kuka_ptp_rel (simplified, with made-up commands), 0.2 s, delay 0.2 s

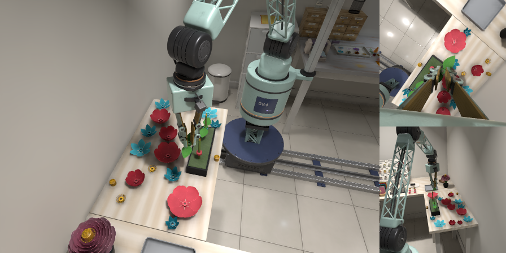R joints 24 34 92 0 53 -53, 771 -334 209, 1 -1 -100, 49 -87 2, 17. Torso joints 22. Base. Camera 1278 -208 788, -69 -17 -70, -23 97 0

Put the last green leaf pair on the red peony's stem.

PTP_REL {A1 -0.23, A2 -1.23, A3 2.53, A4 -0.07, A5 -1.35, A6 -0.12}
GRIP(12.1)
